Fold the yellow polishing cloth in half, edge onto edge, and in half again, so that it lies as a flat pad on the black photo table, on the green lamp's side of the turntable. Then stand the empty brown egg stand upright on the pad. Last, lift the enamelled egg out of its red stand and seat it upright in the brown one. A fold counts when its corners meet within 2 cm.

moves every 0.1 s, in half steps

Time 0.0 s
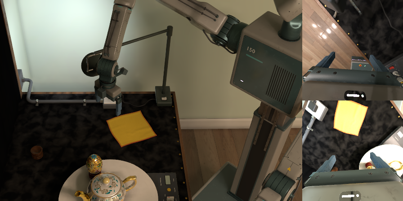C543 R470825574500600500575500434110e496702629 L569853401500600500425500566110e629811468

R504496502 L502498501
R504492502 L502492501
R504478502e498480490 L502480501e496478498
R504460502e498462490 L504460502e499460497
R504442502e500446491 L504444502e499446497
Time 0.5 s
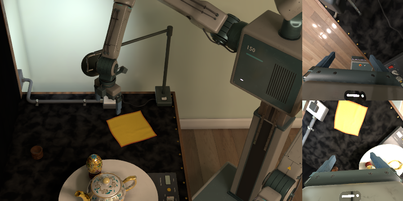C543 R470823574500600500575500434110e496699629 L569851401500600500425500566110e629809468

R504432502e501442498 L504434500e497442497
R504434500e502444496 L504436500e497442497
R504442500e499446493 L503442499e497444497
R504448502e498448490 L502448501e496446498
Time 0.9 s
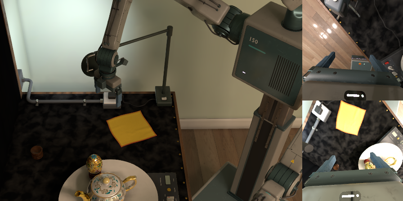C543 R470811574500600500575500434110e496690630 L569839401500600500425500566110e629799468

R502452501e497448488 L502454501e498446499
R502462501e494452480 L502462501e498450499
hold
hold
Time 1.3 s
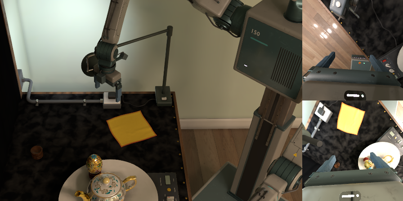C543 R470805574500600500575500434110e496682629 L569833401500600500425500566110e629792468

hold
hold
hold
hold
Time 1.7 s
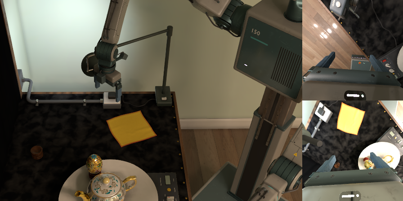C543 R470805574500600500575500434110e496682629 L569833401500600500425500566110e629792468

hold
R502492501499500502500
R493488501498498504500
R479480503497496505500
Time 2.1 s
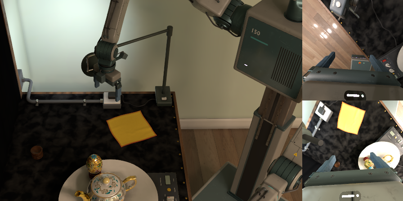C543 R469804573499600499576500434110e496682630 L569833401500600500425500566110e629792468

R464472506498496508500
R452464509497494512500
R440454510495492515500
R430446514494492517500
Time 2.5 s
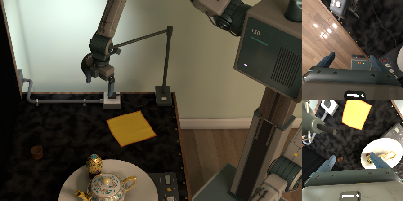C543 R460798575492600497578504437110e497683635 L569833401500600500425500566110e629792468

R421436519495492520500
R412428528496492522500
R405422533497490525500
R401418543496490527500
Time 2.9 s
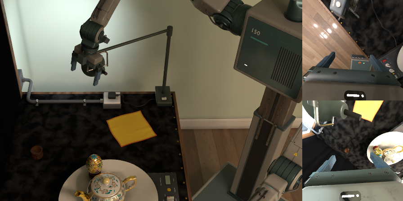C543 R444786579479598494580513442110e501685645 L569833401500600500425500566110e629792468

R400414551498492528500
R399412561498494528500
R402410569501496527500
R407414578501496527500
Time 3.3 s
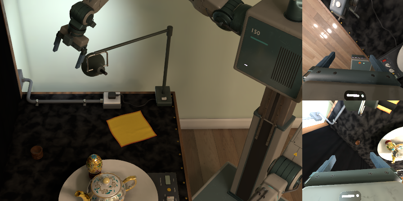C543 R428773588466594491580524444110e505693657 L569833401500600500425500566110e629791468

R412420585502498525500
R418428592503500521500
R425438595504502520500
R432450594506502516500
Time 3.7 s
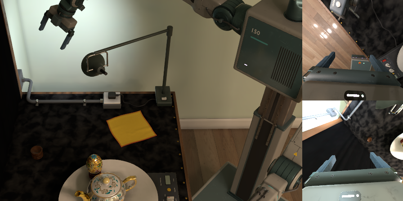C543 R410759605453588493576536446110e507707666 L569833401500600500425500566110e629791468

R443466590506502511500e500586513
R452476586e497586503
R461492575e491600487
R469504563504500500500
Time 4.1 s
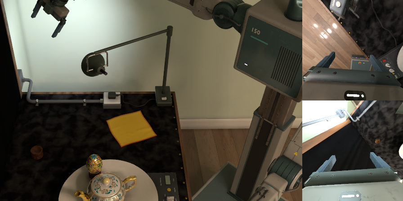C543 R401756619450587494574539446110e507722666 L569833401500600500425500566110e629791468

R474514547503498497500
R480522530503496493500
R485528513501494489500
R489530495501490487500
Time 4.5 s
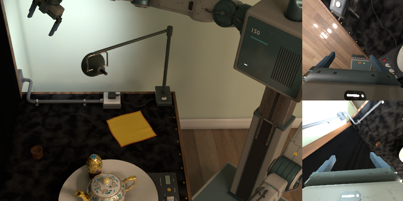C543 R396760625455589494578536449110e503736659 L569833401500600500425500566110e629791468

R492528479500488487500
R496526465500486487500
R499522453498484486500
R504516444499482484500
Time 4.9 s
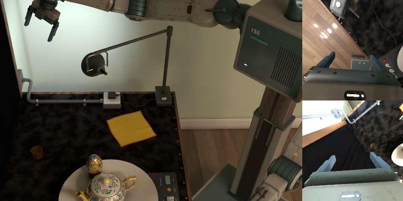C543 R394765620463592490584529455110e498745647 L569833401500600500425500566110e629791468

R504510438498480486500
R506506434500480487500
R508500435499480488500
R510496436499482488500
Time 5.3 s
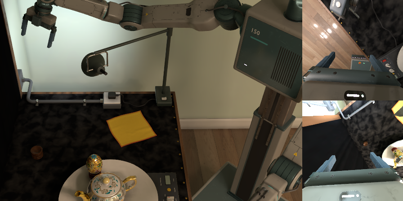C543 R395767607474595484592520467110e493748633 L569833401500600500425500566110e629791468

R512492441498484490500
R512490446500484491500
R511488452499486493500
R509488460499488493500
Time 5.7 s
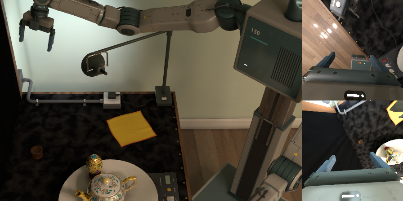C543 R396766598481596482596515475110e490747622 L569833401500600500425500566110e629791468

R508488468500490496500
R507490479499494497500
hold
hold
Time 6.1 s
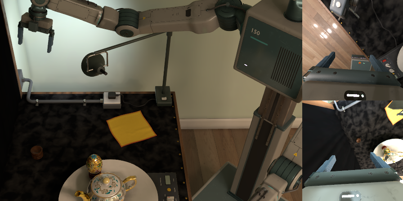C543 R396765594483597481597513479110e489745618 L569833401500600500425500566110e629791468

R506496501
hold
hold
hold
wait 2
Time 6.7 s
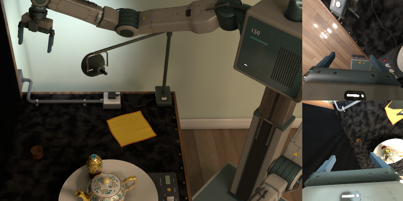C543 R396765594483597480597513479110e489746618 L569833401500600500425500566110e629791468

R508494502
R508492502
R508492502
hold
